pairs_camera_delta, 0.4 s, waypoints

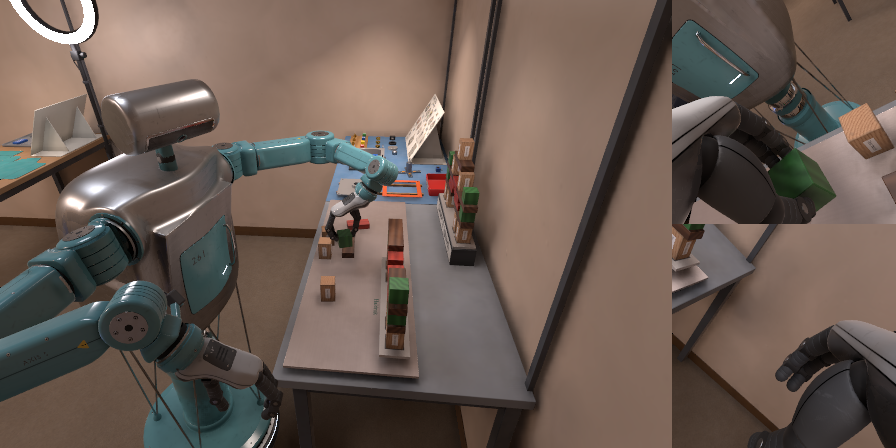R -138 273 579, 3 86 51, 100 1 -8, 53, tips 15 13 124, 21 81 125, 4 81 125. L 25 30 1131, 3 86 51, 98 -12 15, 35, tips 15 -22 124, 21 -72 125, 5 -72 125. Base. Camera 729, -3 -86 -51

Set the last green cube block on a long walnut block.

R: position x=+0 y=+0 z=+0 thumb thumb_x=+0 thumb_y=+1 thumb_z=+0 index index_x=+0 index_y=-1 index_z=+0 middle middle_x=+0 middle_y=-1 middle_z=+0 | L: position x=+48 y=-46 z=-37 rotation rx=-0.6 ry=-21.1 rz=-12.3 grip=-15 thumb thumb_x=+1 thumb_y=-13 thumb_z=-3 index index_x=-1 index_y=+10 index_z=-2 middle middle_x=+0 middle_y=+5 middle_z=-1 | base forward=+0 left=+0 turn_left=+0.0
